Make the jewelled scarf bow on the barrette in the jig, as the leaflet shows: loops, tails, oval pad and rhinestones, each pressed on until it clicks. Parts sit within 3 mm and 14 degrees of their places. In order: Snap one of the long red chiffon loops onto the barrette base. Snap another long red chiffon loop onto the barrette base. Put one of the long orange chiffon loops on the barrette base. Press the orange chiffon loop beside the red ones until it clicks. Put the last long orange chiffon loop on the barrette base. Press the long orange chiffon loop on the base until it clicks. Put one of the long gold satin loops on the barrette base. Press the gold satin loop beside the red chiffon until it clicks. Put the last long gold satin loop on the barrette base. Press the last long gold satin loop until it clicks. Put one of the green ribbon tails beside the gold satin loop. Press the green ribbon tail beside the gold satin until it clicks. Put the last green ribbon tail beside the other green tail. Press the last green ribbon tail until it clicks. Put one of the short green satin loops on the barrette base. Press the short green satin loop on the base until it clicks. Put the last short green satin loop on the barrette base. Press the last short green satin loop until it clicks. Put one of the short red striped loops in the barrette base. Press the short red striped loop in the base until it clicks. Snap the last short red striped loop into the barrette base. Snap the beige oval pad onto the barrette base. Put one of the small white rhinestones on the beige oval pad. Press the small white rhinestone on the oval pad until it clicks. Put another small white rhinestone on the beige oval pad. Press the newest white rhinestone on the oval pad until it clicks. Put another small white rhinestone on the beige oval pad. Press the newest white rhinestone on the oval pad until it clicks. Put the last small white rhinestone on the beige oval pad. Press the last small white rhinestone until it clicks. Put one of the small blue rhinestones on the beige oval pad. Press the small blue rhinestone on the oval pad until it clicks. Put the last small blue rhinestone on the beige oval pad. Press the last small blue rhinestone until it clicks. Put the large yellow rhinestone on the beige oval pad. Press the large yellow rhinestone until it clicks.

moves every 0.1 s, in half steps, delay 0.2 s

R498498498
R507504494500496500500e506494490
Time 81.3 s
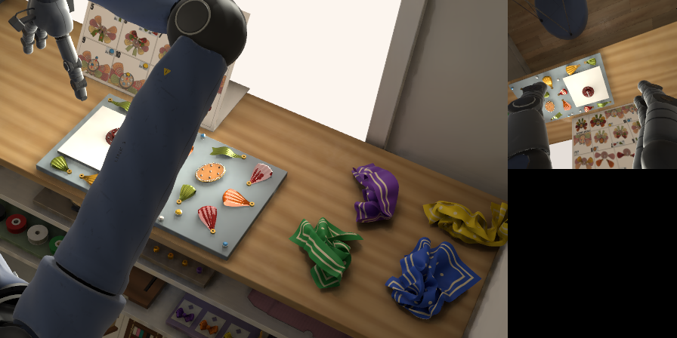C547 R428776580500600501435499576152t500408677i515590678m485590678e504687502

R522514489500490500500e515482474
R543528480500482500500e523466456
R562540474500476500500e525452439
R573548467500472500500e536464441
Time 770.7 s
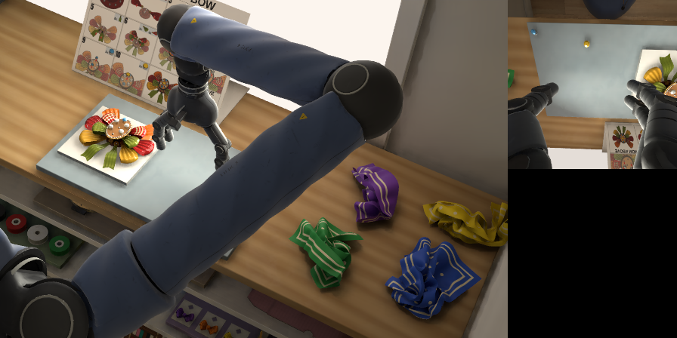C547 R502817562502600500412502548120t500428677i515570678m485571678e566700479

R545502437498496498500
R544504439498496498500
R544504439e533520427
R543508437500498500500
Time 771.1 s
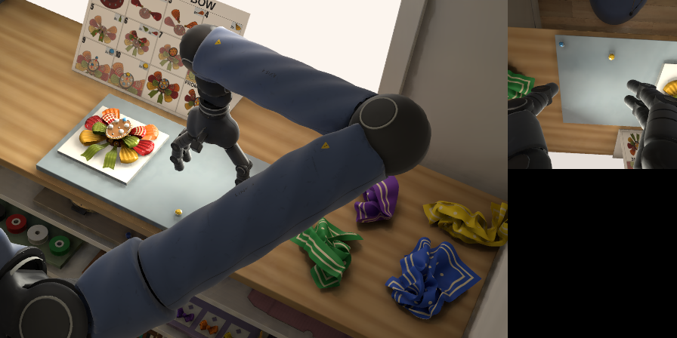C547 R512818549502600500411502546120t500428677i515570678m485571678e574703464

R546510439500496498500
R548514438e531528428
R546522441498498498500
R542526441
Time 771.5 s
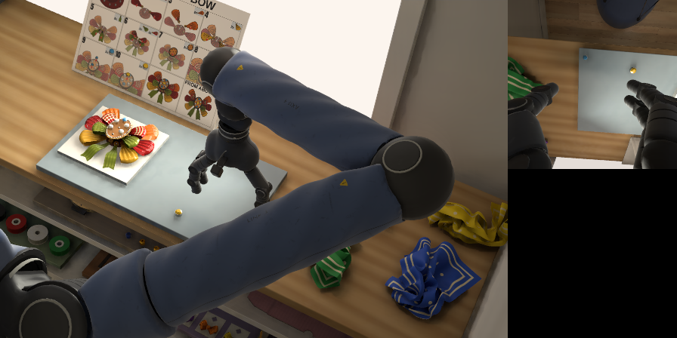C547 R523820536502600500410502544120t500428677i515570678m485571678e581708447

R537532447500498500500e525540437
R534534451500498500500
R527534463500498498500
R518536471
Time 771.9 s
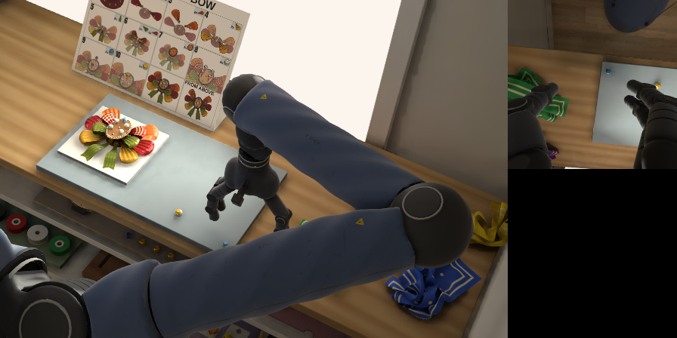C547 R532827524501600500410501543120t500428677i515570678m485571678e586716433

R509532484
R502526491
R499516496
R500508498
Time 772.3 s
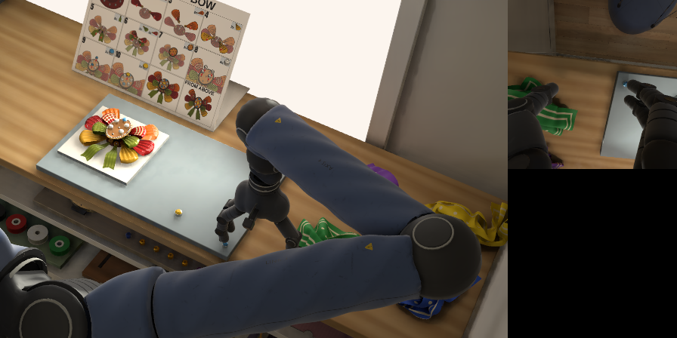C547 R536835518502600500409502542120t500428677i515570678m485571678e589722430

hold
R498498498
hold
hold
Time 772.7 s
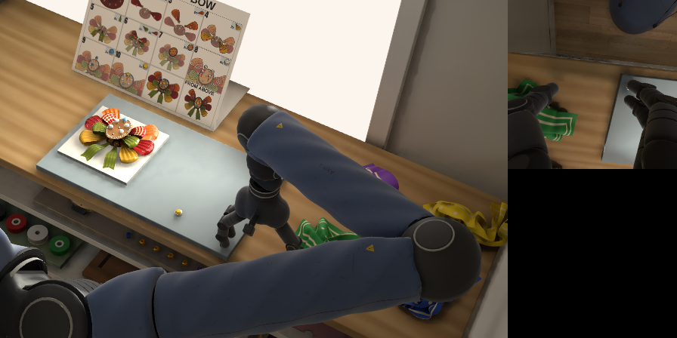C547 R537837518502600500409502542120t500428677i515570678m485571678e589723430

hold
R498498498
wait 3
R494498499
R491500498
R493502497
R495502497
R495504497
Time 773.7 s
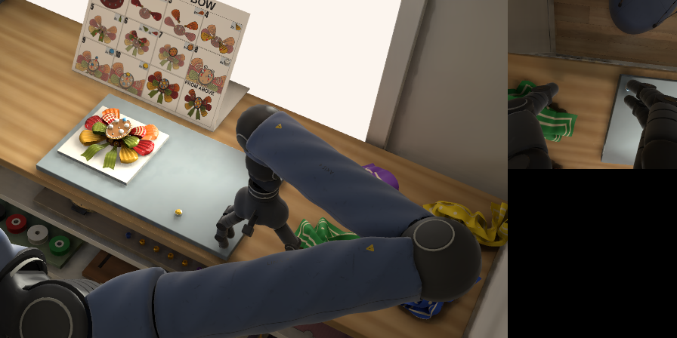C547 R536837518502600500409502542120t500428677i515570678m485571678e589723431

R496506499e500502498
R498504498
R498500500
hold
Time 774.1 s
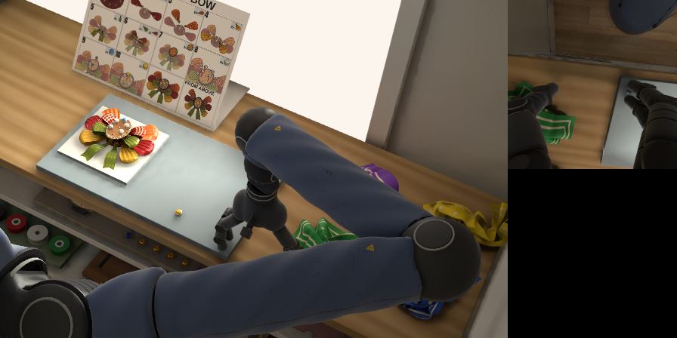C547 R536839517502600500409502542120t500428677i515570678m485571678e589723431

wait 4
R496498499
R496500499
R496502501
R498502500
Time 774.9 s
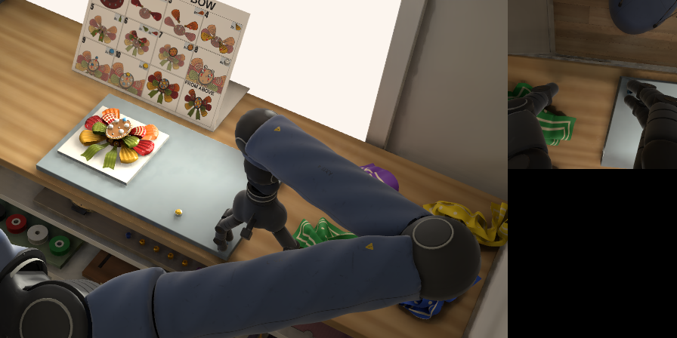C547 R536839517502600500409502542120t500428677i515570678m485571678e589723431

R498502498
R498504498
R498504498
R498504498
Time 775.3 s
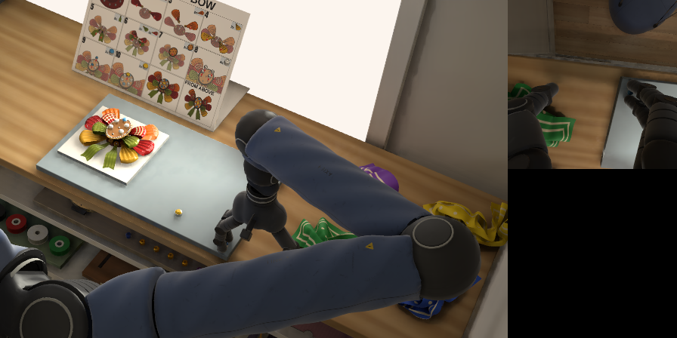C547 R536840518502600500409502542120t500428677i515570678m485571678e589724431

R498506498m500499500
hold
Ri500501500
hold
